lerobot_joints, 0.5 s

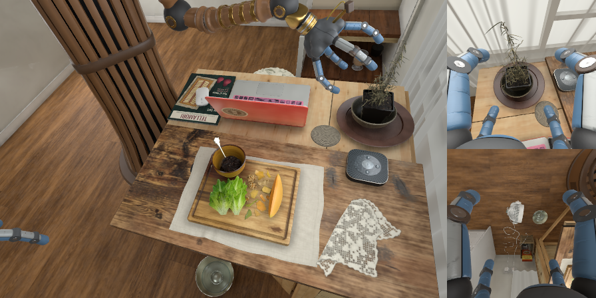R joints 59 49 -73 82 46 -98 -76, 703 -444 218, 0 0 -100, 0 100 0, 195, tips 0 -110 179, 109 0 179, 0 109 179, -109 0 179. L joints 34 2 0 105 -3 -52 139, 651 638 233, 65 49 -58, 75 -32 58, 164, tips 0 94 180, 92 0 181, 0 -90 181, -89 0 181. Torso joints 525. Camera 1117 25 779, -58 18 -79, 45 88 -14
{"right_j1.pos": 58.9, "right_j2.pos": 48.7, "right_j3.pos": -72.9, "right_j4.pos": 82.5, "right_j5.pos": 46.5, "right_j6.pos": -97.6, "right_j7.pos": -76.0, "right_grip.pos": 100, "right_thumb_x.pos": 0.0, "right_thumb_y.pos": -109.6, "right_thumb_z.pos": 178.9, "right_index_x.pos": 109.4, "right_index_y.pos": -0.1, "right_index_z.pos": 179.0, "right_middle_x.pos": 0.0, "right_middle_y.pos": 109.4, "right_middle_z.pos": 179.0, "right_ring_x.pos": -109.4, "right_ring_y.pos": -0.1, "right_ring_z.pos": 179.0, "left_j1.pos": 33.8, "left_j2.pos": 1.8, "left_j3.pos": 0.2, "left_j4.pos": 105.1, "left_j5.pos": -3.1, "left_j6.pos": -52.1, "left_j7.pos": 138.6, "left_grip.pos": 84, "left_thumb_x.pos": 0.0, "left_thumb_y.pos": 94.0, "left_thumb_z.pos": 180.1, "left_index_x.pos": 91.7, "left_index_y.pos": 0.1, "left_index_z.pos": 181.1, "left_middle_x.pos": 0.0, "left_middle_y.pos": -89.8, "left_middle_z.pos": 180.8, "left_ring_x.pos": -89.1, "left_ring_y.pos": 0.0, "left_ring_z.pos": 180.8, "t1.pos": 524.8}

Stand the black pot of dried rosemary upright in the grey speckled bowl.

{"right_j1.pos": 58.9, "right_j2.pos": 48.7, "right_j3.pos": -72.9, "right_j4.pos": 82.5, "right_j5.pos": 46.5, "right_j6.pos": -97.6, "right_j7.pos": -76.0, "right_grip.pos": 100, "right_thumb_x.pos": 0.0, "right_thumb_y.pos": -109.6, "right_thumb_z.pos": 178.9, "right_index_x.pos": 109.3, "right_index_y.pos": -0.1, "right_index_z.pos": 179.0, "right_middle_x.pos": 0.0, "right_middle_y.pos": 109.3, "right_middle_z.pos": 179.0, "right_ring_x.pos": -109.3, "right_ring_y.pos": -0.1, "right_ring_z.pos": 179.0, "left_j1.pos": 33.8, "left_j2.pos": 1.8, "left_j3.pos": 0.2, "left_j4.pos": 105.1, "left_j5.pos": -3.1, "left_j6.pos": -52.1, "left_j7.pos": 138.6, "left_grip.pos": 92, "left_thumb_x.pos": 0.0, "left_thumb_y.pos": 100.1, "left_thumb_z.pos": 178.7, "left_index_x.pos": 100.2, "left_index_y.pos": 0.1, "left_index_z.pos": 178.6, "left_middle_x.pos": 0.0, "left_middle_y.pos": -100.1, "left_middle_z.pos": 178.3, "left_ring_x.pos": -100.2, "left_ring_y.pos": 0.0, "left_ring_z.pos": 178.3, "t1.pos": 524.8}
